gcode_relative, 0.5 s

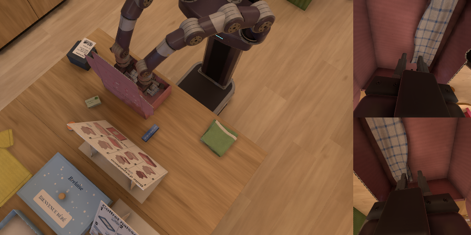R 512 -236 49, 0 0 -100, 100 0 0, 29. L 513 -89 46, -1 0 -100, -100 0 1, 30. Base. Camera 965 410 1355, -31 -20 -93, -63 78 4

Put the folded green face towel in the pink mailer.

T1 G91 G1 X-13.1 Y3.0 Z-6.9
T2 G91 G1 X-6.7 Y1.1 Z34.7
